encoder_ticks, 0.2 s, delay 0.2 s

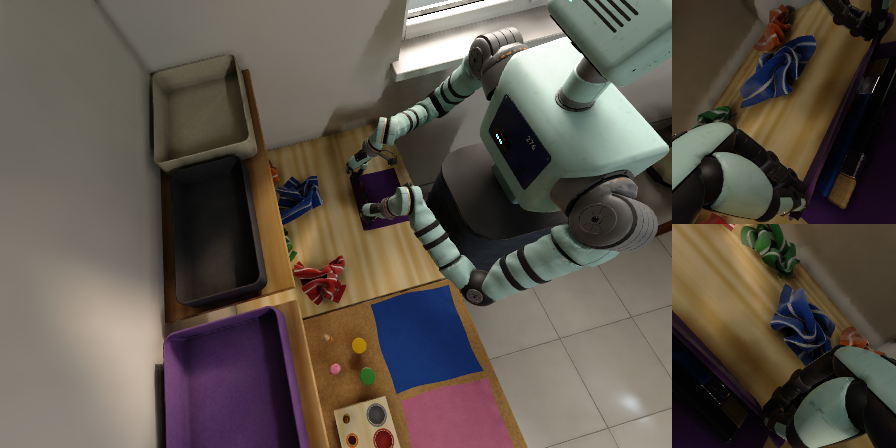R joints 5 27 -16 124 39 -97 59, 406 -226 48, 0 0 -100, 100 -1 0, 0, tips 14 38 102, 18 46 105, 4 42 103. L joints 37 13 -54 104 38 -96 73, 412 -50 48, 0 0 -100, -90 43 0, 0, tips 13 -35 105, 18 -43 106, 5 -40 105. Torso joints 273. Base. Camera 568 332 955, -4 -40 -92, -96 25 -7
2104,2350,1867,3464,2488,941,2717,0,14,38,102,18,46,105,4,42,103,2471,2197,1431,3226,2476,951,2884,0,13,-35,105,18,-43,106,5,-40,105,273,0,0,2048

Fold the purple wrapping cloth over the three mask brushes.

2104,2350,1868,3464,2489,941,2717,0,16,60,90,16,27,96,4,38,100,2470,2197,1432,3231,2478,945,2885,0,16,-66,88,15,-21,94,4,-31,100,273,0,0,2048
